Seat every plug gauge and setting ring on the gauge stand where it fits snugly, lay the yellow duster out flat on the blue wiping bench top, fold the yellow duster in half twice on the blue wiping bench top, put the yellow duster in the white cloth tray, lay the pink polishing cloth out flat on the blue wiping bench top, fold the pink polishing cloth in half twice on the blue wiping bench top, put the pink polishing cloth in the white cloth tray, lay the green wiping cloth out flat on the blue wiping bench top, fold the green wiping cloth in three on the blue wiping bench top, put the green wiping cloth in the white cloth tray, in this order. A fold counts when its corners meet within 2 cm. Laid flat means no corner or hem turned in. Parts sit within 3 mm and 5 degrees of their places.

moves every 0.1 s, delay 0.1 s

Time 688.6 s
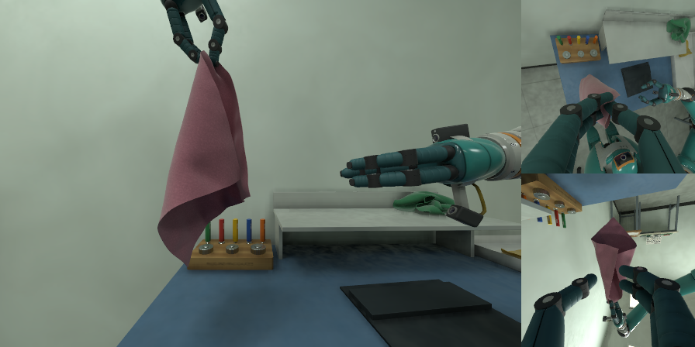C500 R534500313403512522478500403030t500476645i512523646m488523647e633498239 L477449326534592518593470480000t500503645i512499647m488493648e414423262 E500500

hold
hold
hold
hold
hold
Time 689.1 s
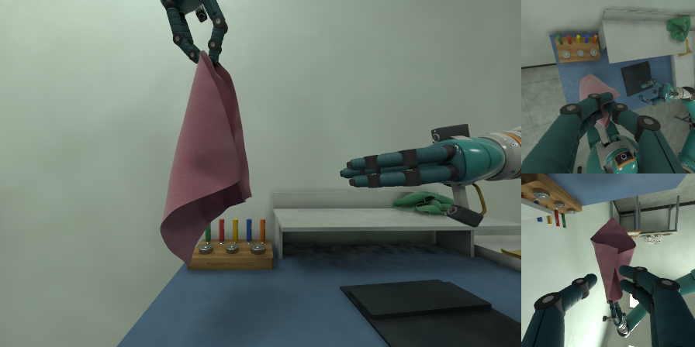C500 R534500314403512522478500403030t500476645i512523646m488523647e633498239 L477449326534592518593470480000t500503645i512499647m488493648e414424262 E500500

hold
hold
hold
hold
hold
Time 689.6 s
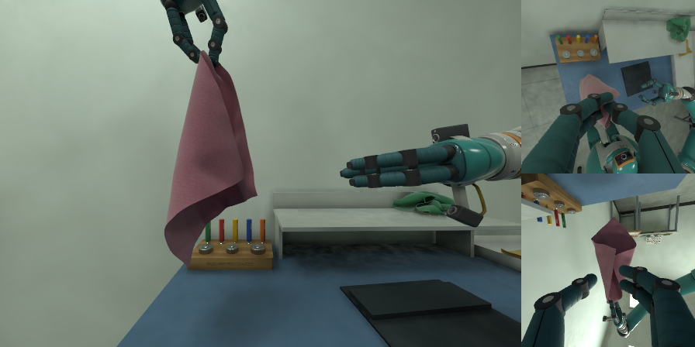C500 R534500314403512522478500403030t500476645i512523646m488523647e633498239 L477449326534592518593470480000t500503645i512499647m488493648e414424262 E500500

hold
hold
hold
hold
hold
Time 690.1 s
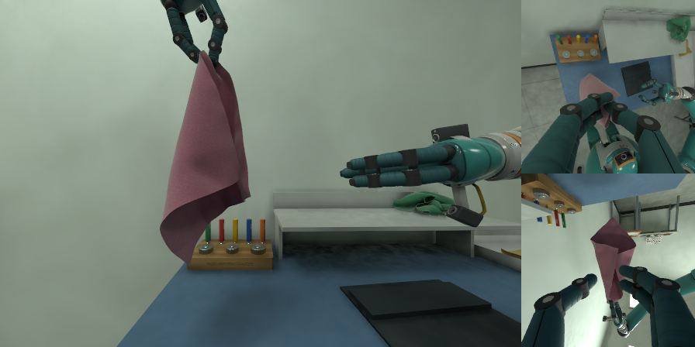C500 R534500314403512522478500403030t500476645i512523646m488523647e633498239 L477449326534592518593470480000t500503645i512499647m488493648e414423262 E500500

hold
hold
hold
hold
hold
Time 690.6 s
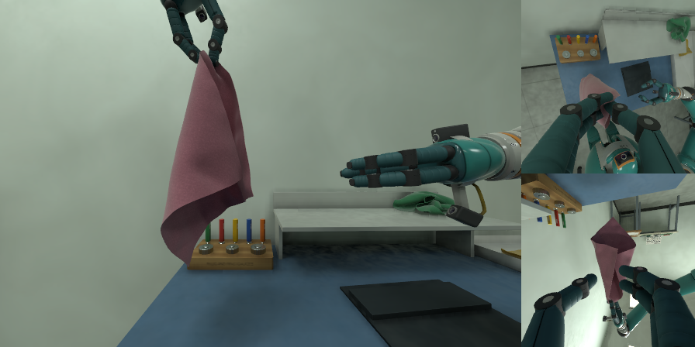C500 R534500314403512522478500403030t500476645i512523646m488523647e633498239 L477449326534592518593470480000t500503645i512499647m488493648e414423262 E500500

hold
hold
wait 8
R499500500t500502500i500499500m500499500
R498501501501500501500t500504499i500498500m500497499 L500500500500498500500
R497502502501501502500t500503500m500496500 L501500499500495500500
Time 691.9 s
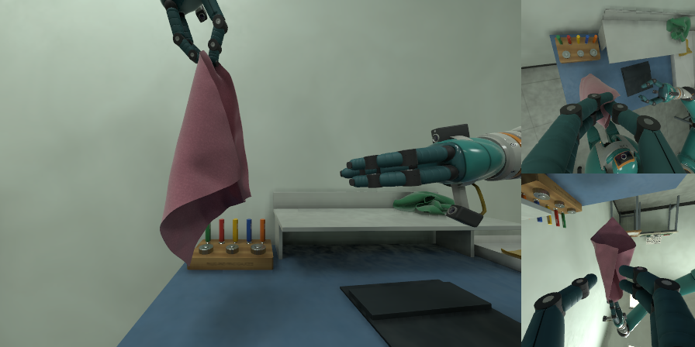C500 R534500314403512522478500403029t500477645i512523646m488523647e632499239 L477449326534592518593470480000t500503645i512499647m488493648e413423261 E500500

R497503502501501502500t500503499m500497499 L501500499500493500500
R496503502501501502500t500507498i500495499m500494499 L500500498500491500500
R495504504500501503500t500501500i500499500m500499500 L500500498500490500500e499492492
R495505504500501503500t500504499i500496499m500496499 L500499498500490500500
R495505504501501503500t500499501i500500501m500500501 L500500498500489500500
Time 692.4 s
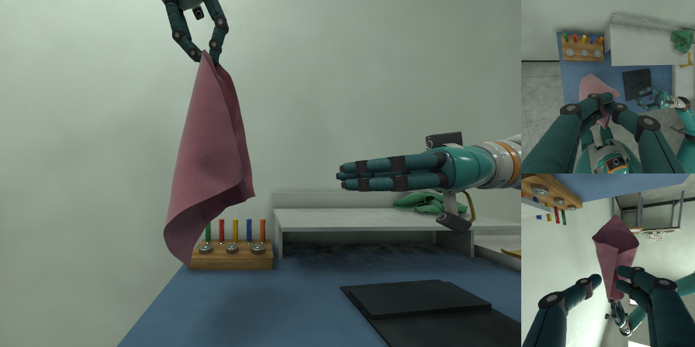C500 R531502315403507524476500403019t500482644i512519646m488518646e631503240 L477449325531592523595470495000t500503645i512499647m488493648e413421258 E500500

R494504504502501503500t500498501m500501501 L500500498500489500500
R494504505501501503500 L500500498500489500500
R495505504501501503500t500498501 L500500498500489500500
R495505504501501504500m500501500 L501500498500489500500
R495504504501501504500 L501500498500489500500
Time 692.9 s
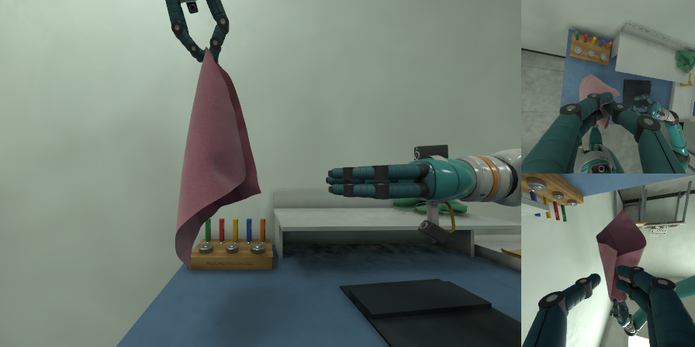C500 R529504317403502525475501403021t500481645i512519647m488518647e629508241 L477449324526592528594469512000t500503645i512498647m488494648e413418256 E500500

R495503504501501503500 L501500497500489500500
R495504504501501503500 L500500497500489500500
R494505504501501503500 L500499498500490500500
R494505504501501503500 L500500498500490500500
R494506504500501503500 L500500498500489501500
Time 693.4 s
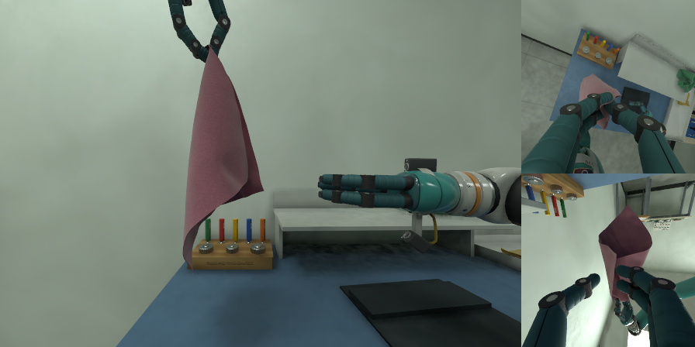C500 R526506319404495527473501404022t500480646i512519647m488519647e625515243 L477449323520592533590469531000t500503645i512498647m488494648e414416254 E500500

R495506504500501503500 L500500498500489501500
R495505504501501503500 L501500498500489500500
R494504504501501503500 L501500498500489500500
R493505504501501503500 L501500498500489500500
R494505504501501503500 L500500498500489500500
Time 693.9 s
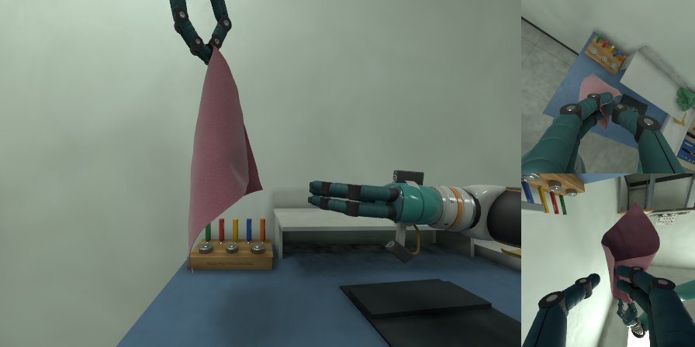C500 R522509322405489529471500404022t500480646i512519647m488519647e620523244 L477449322512592536581470550000t500503645i512498647m488495648e417413252 E500500

R495505504501501504500 L500500498500489500500
R495505505501501504500 L501499498500489500500e508493494
R494505505501501503500 L501500498500490500500
R495504504501501502500 L501499498500491500500
R496504503500501502500 L500501499500492500500
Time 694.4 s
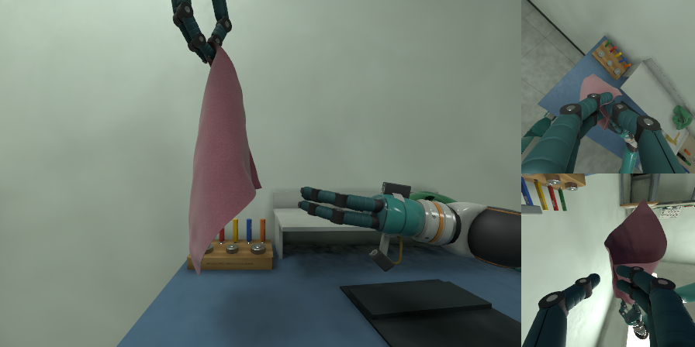C500 R520511324406482530469501405022t500480646i512519647m488519647e615529244 L477449321505592538570470565000t500502645i512498647m488495648e421410250 E500500

R497502502500501502500 L500500499500494500500
L500500499500496500500
R499500500
hold
hold
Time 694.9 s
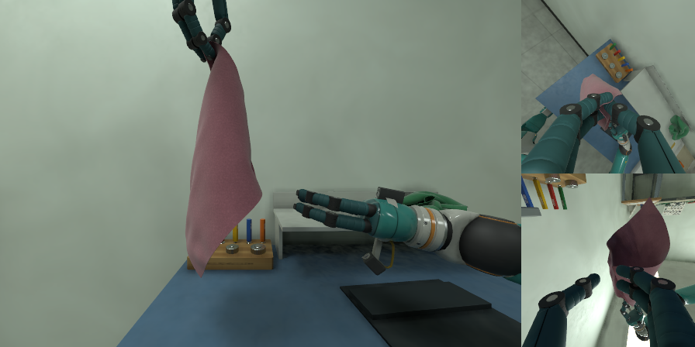C500 R518512325407480531468500405022t500480646i512519647m488519647e613531244 L477449321502592538564470570000t500502645i512498647m488495648e422410249 E500500

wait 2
R496499502500499500500
R491498504500497500500
R486497505500496500500
R484495506500496500500
R484495507500496500500
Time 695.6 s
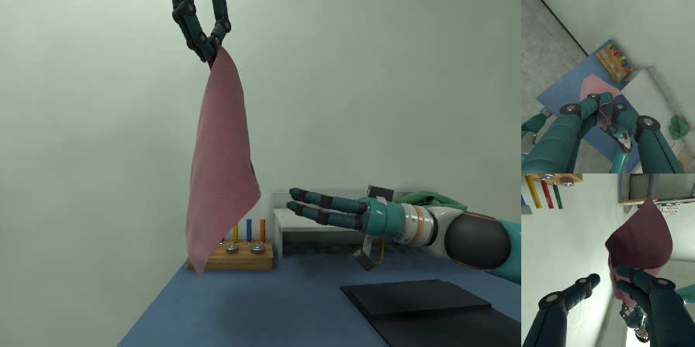C500 R515511326406480528472500404022t500480646i512519647m488519647e611530248 L477449321502592538564470570000t500502645i512498647m488495648e422410249 E500500

R485496507500496500500
R484496507500496500500
R483495506500496500500
R483495505
R483496504500499500500
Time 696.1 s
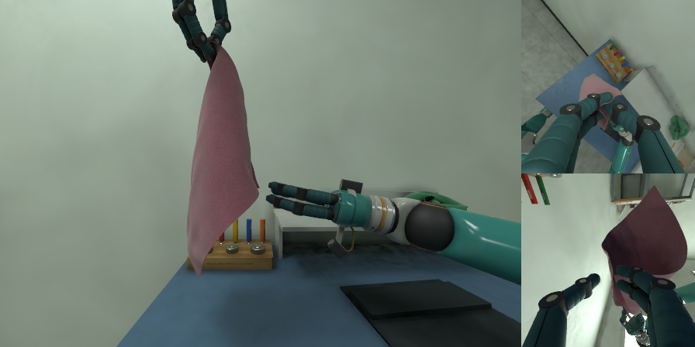C500 R506509330404480520479500402022t500480646i512519647m488519647e604529257 L477449321502592538564470570000t500502645i512498647m488495648e422410249 E500500

R483497503
R483497502
R485497502
R489498502
R494498501
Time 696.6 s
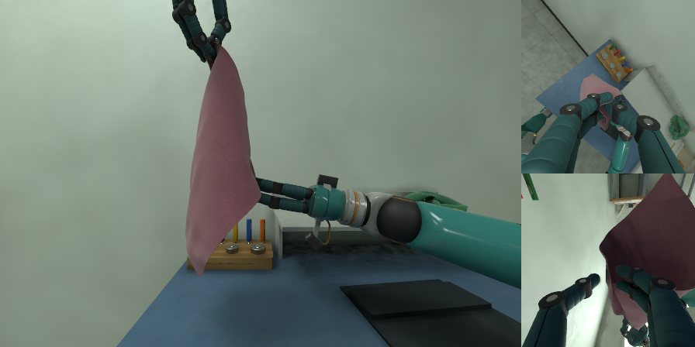C500 R496507331404480519480500402022t500480646i512519647m488519647e598528262 L477449321502592538564470570000t500502645i512498647m488495648e422410249 E500500

R498499501
hold
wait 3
Rt500503500i500497500m500497500
Rt500505500i500495500m500495500
Rt500505500i500495500m500495500
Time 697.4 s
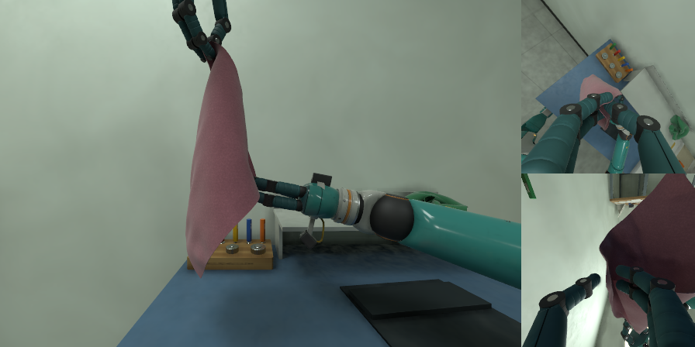C500 R495506331404480519480500402019t500482646i512518647m488518647e598528262 L477449321502592538564470570000t500502645i512498647m488495648e422410249 E500500

Rt500505500i500495500m500495500
Rt500505500i500495500m500495500
Rt500505500i500495500m500495500
Rt500505500i500494500m500495500
Rt500505500i500494500m500494500
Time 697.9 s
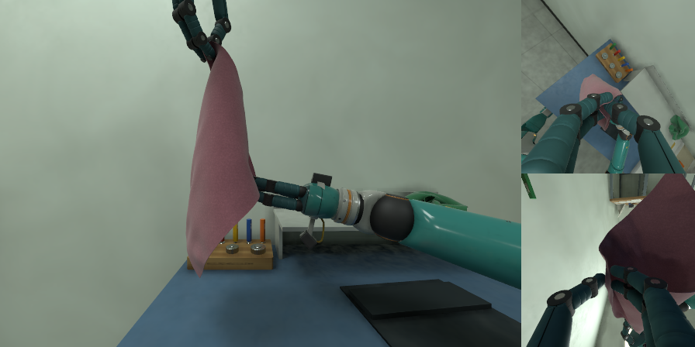C500 R495506331404480519480500402004t500489646i512511647m488510647e598528262 L477449321502592538564470570000t500502645i512498647m488495648e422410249 E500500

Rt500505500i500494500m500494500
Rt500505500i500494500m500494500
Rt500506499i500493499m500493499
Rt500504498i500496498m500496498
Rt500511495i500491496m500491496
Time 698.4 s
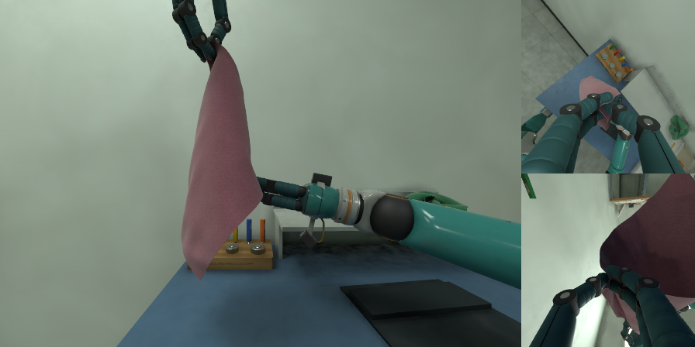C500 R495506331404480519480500402000t500493647i512505648m488505648e598528262 L477449321502592538564470570000t500502645i512498647m488495648e422410249 E500500

Rt500517492i500487494m500487494
Rt500518491i500485493m500485493
hold
hold
hold
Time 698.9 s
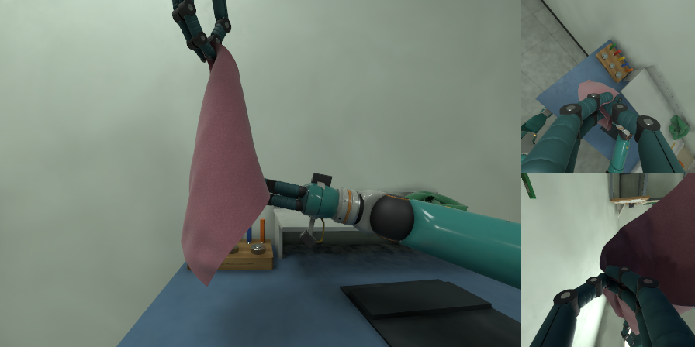C500 R495506331404480519480500402000t500494646i512505647m488504647e598528262 L477449321502592538564470570000t500502645i512498647m488495648e422410249 E500500

hold
hold
hold
hold
hold
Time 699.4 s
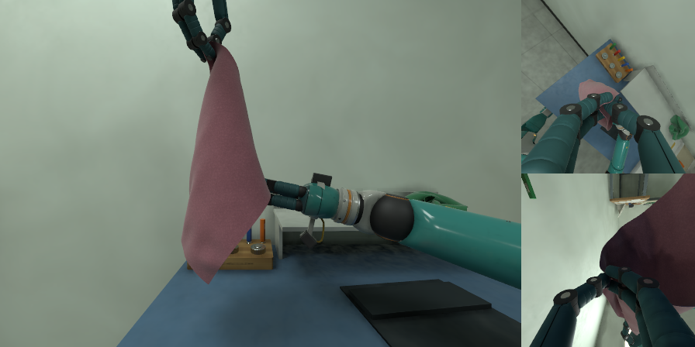C500 R495506331404480519480500402000t500494646i512505647m488504647e598528262 L477449321502592538564470570000t500502645i512498647m488495648e422410249 E500500

hold
hold
hold
hold
hold
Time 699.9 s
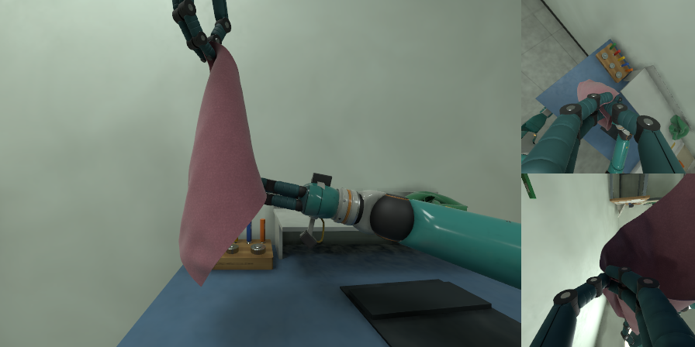C500 R495506331404480519480500402000t500494646i512505647m488504647e598528262 L477449321502592538564470570000t500502645i512498647m488495648e422410249 E500500

hold
hold
hold
hold
hold
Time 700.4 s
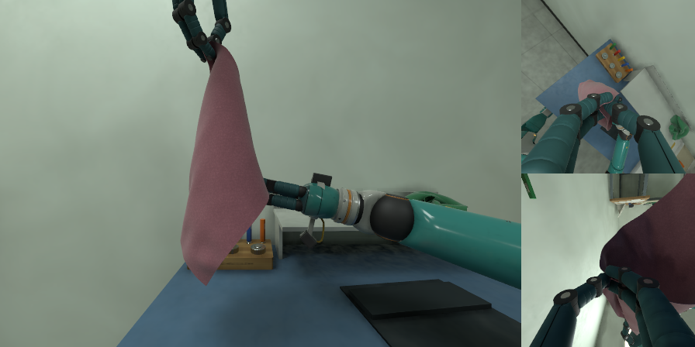C500 R495506331404480519480500402000t500494646i512505647m488504647e598528262 L477449321502592538564470570000t500502645i512498647m488495648e422410249 E500500

hold
hold
R502500500500500498500 L498501500501502500500
R503499500500499497500 L496502500503505500500
R505498500500499495500 L495504500505509500500
R507498501499499493500 L494505499506512500500
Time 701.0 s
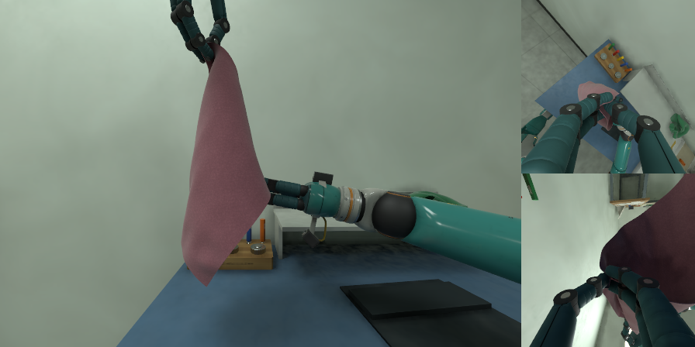C500 R496506331403482519481501402000t500494646i512505647m488504647e599526263 L477450321503592540567468567000t500502645i512498647m488495648e420410249 E500500

R509497501500499491500 L493505500507514501500
R509497500500499491500 L493506501508515501500
R509496499499499492500 L494507501507514500500
R509496499499499492500 L494507501507514500500
R509495500500499491500 L494506500507514500500
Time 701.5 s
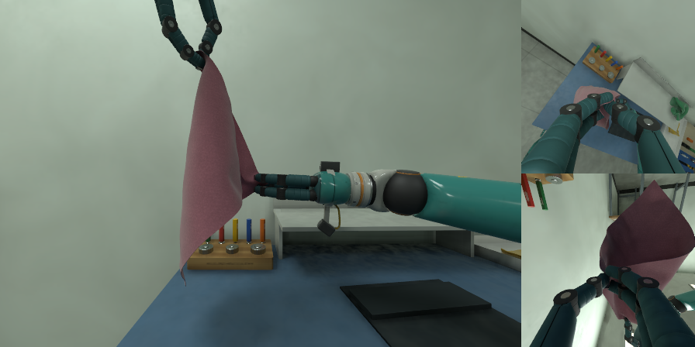C500 R501505332402498517483502402000t500494646i512504647m488504647e608513265 L473453321515585550582461542000t500502645i512499647m488494648e406415246 E500500

R509495500500498491500 L494506500507514501500
R508494500500498491500 L494507501507514501500e481509494
R509495500500499491500 L494508502507514500500
R509495500500499492500 L494508501507514500500
R508496500499499492500 L494509501507514500500
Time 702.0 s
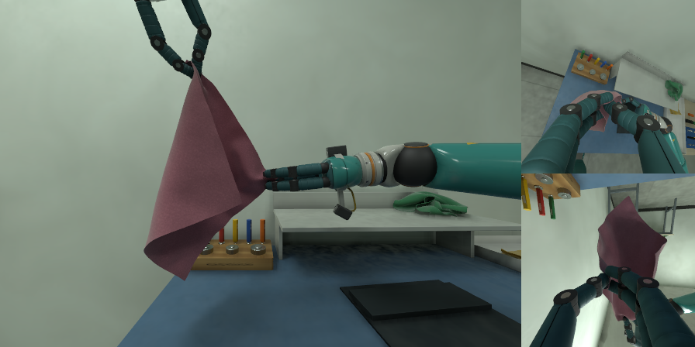C500 R505503331402513515485505401000t500494646i512504647m488504647e611502266 L471456322526579555590459516000t500502645i512499647m488493648e397419243 E500500

R508494500499499491500 L496507501508515500500
R507494499500499491500e506475503 L496507501508514500500
R507495499500499492500 L495509501507514501500e485514496
R507495500499499492500 L494509502507514501500
R506492500500499491500 L494506501507514500500
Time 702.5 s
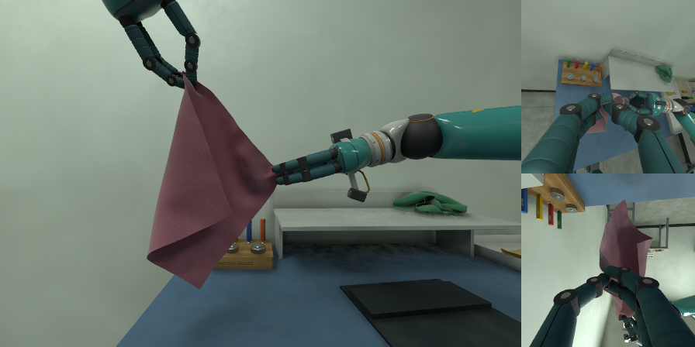C500 R510501331405529513488506401000t500495646i512504647m488504647e615489268 L468461323542571557590460484000t500502645i512499647m488493648e386428242 E500500

R506492499500499491500 L494506501507514500500
R506495498499499491500 L495510502507514501500
R507495499499499492500 L496509502507515501500
R507494500500499492500 L496509502507515500500
R507495499500498491500 L497510502507514500500
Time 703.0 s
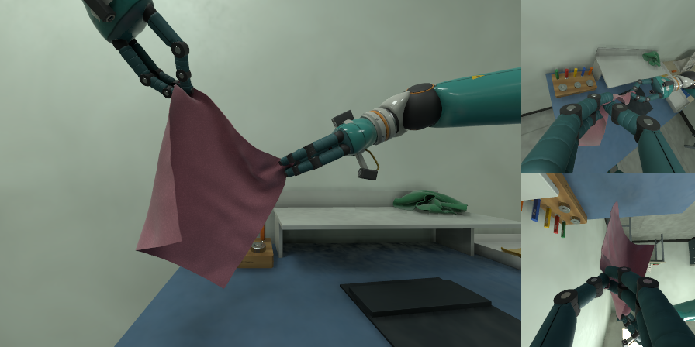C500 R517499330411544513489507401000t500495646i512504647m488504647e616480265 L469466323557564551581465454000t500502645i512499647m488493648e381438242 E500500

R505494499500498491500 L497510502508514500500
R505493500500499492500 L497509502508514500500
R504493500499499492500 L496509502507514500500
R504493499499499491500 L496509502507514501500
R504493499500499491500e493482501 L497510502507514501500
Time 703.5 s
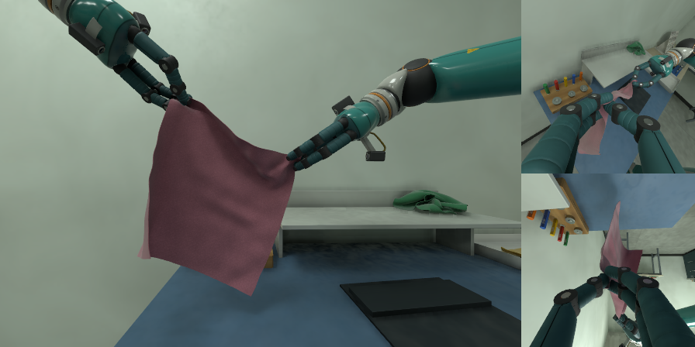C500 R519496329418556511493508401000t500495646i512504647m488504647e615474266 L467471324568558544568472432000t500502645i512499647m488493648e377444243 E500500

R505493500500499491500 L498510502508515500500
R504492499500499492500 L498509503508515500500
R504497500499499491500 L498513504507514501500
R504493500500499491500 L499510503507514501500
R505492499499499492500 L499509502508515500500
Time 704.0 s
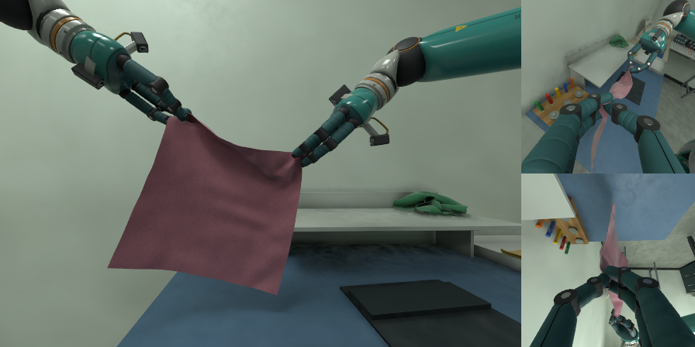C500 R519491330429570507498508400000t500495646i512503647m488504647e609463271 L463475326578553533547484413000t500502645i512499647m488492648e375451246 E500500

R505493499499499492500 L499510502508514500500
R503492500500499491500 L499511503507514501500
R502492500500499491500 L500511503507514501500
R502493499500499491500 L500511503507514500500
R502493499500499492500 L501510502508514500500
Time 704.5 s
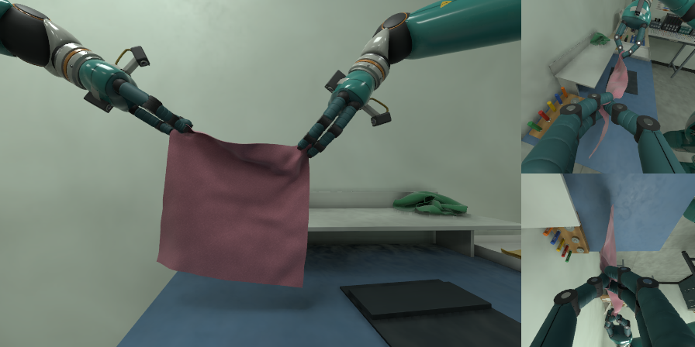C500 R521487330439579506501508400000t500495646i512503647m488504647e605458272 L463480326584551520525496403000t500502645i512499647m488492648e376456251 E500500

R501494499499499492500 L501508502507514501500
R501495499499499493500 L500507502505511501500e506504510
R501496499500500495500 L500505501504507500500
R500498499
hold
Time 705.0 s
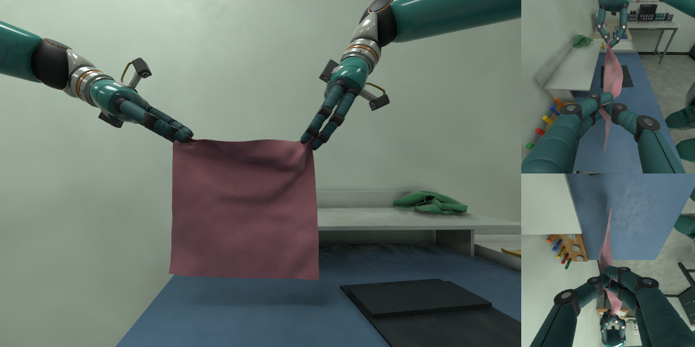C500 R522484329450586505503507400000t500495646i512503647m488504647e601453273 L463484327587550507504507400000t500502645i512499647m488492648e379460256 E500500

hold
hold
hold
hold
hold
